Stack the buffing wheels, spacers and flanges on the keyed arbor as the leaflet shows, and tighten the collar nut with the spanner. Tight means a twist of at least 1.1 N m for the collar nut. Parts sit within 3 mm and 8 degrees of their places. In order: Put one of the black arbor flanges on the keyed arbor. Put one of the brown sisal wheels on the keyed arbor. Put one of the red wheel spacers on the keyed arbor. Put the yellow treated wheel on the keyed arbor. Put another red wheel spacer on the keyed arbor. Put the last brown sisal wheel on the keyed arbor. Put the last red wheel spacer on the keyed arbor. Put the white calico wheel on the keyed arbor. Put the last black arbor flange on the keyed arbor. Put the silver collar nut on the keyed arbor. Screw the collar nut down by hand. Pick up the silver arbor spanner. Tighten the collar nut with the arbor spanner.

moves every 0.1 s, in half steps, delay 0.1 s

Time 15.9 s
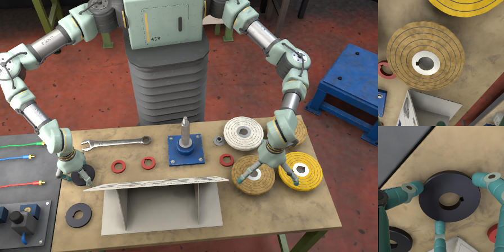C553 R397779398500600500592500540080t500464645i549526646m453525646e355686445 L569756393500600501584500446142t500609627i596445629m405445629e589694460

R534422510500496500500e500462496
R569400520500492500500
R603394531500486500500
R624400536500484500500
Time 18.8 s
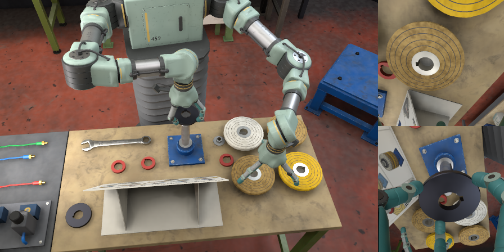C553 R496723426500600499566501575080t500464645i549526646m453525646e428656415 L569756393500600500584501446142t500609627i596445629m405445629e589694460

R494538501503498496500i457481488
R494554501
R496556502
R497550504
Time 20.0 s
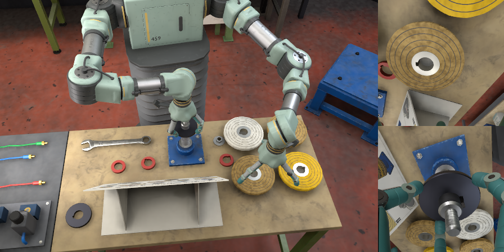C553 R496740426501600501566499575080t500464645i549526646m453525646e427669413 L569756393500600501584501446142t500609627i596445629m405445629e589694460

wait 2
R496494500
R494496501
hold
R494496501
hold
Rt500520493m543482486
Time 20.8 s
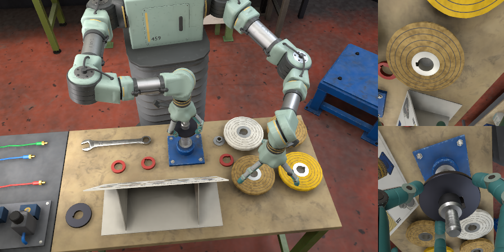C553 R495740426501600501566499575080t500465645i548527646m453525646e427669413 L569756393500600500584501446142t500609627i596445629m405445629e589694460

hold
Rt500503499
Rt500475501i473488496m528489495
Rt500479501
Rt500473499
Rt500473495
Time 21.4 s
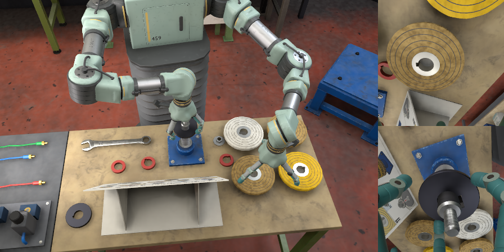C553 R496740426501600501566499575093t500445646i548525647m452523646e427669413 L569756393500600500584501446142t500609627i596445629m405445629e589694460

Rt500474493
Rt500480494m525493496
Rt500487496
Rt500491498
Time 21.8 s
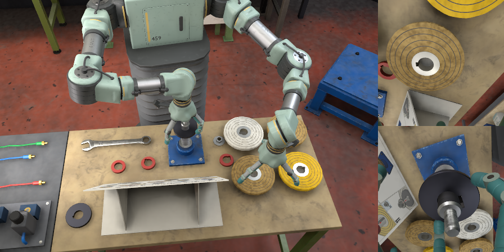C553 R496740426501600501566499575112t500416640i548525647m452524646e427669413 L569756393500600500584501446142t500609627i596445629m405445629e589694460

Rt500493499
Rt500493498i474490496
hold
hold
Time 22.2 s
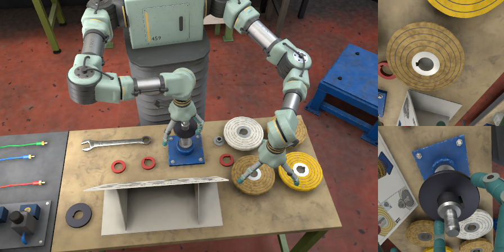C553 R496740426501600501566499575119t500406637i548526647m452524646e427669413 L569756393500600500584501446142t500609627i596445629m405445629e589694460

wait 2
R493498499506500495500
R492500497513500490500
R491504495520500482500
R490508494525500477500
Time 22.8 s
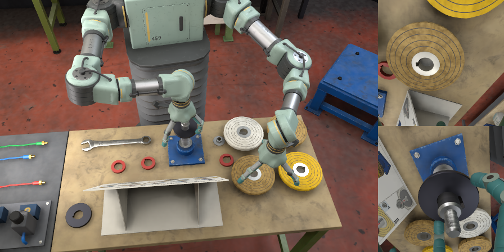C553 R496741426505600506565492575120t500404637i548525647m452524646e424671413 L569756393500600500584501446142t500609627i596445629m405445629e589694460

R490514494527502474500
R491520495529500473500
R491524495531500472500
R491530495531500472500
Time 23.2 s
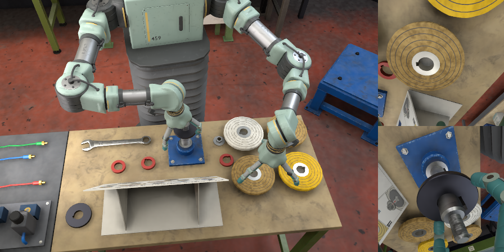C553 R496743426517597519563475573120t500404637i548525647m451524646e416678413 L569756393500600500584501446142t500609627i596445629m405445629e589694460

R491532495531502472500
R492538497529502473500
R492542497524500480500
R494548496
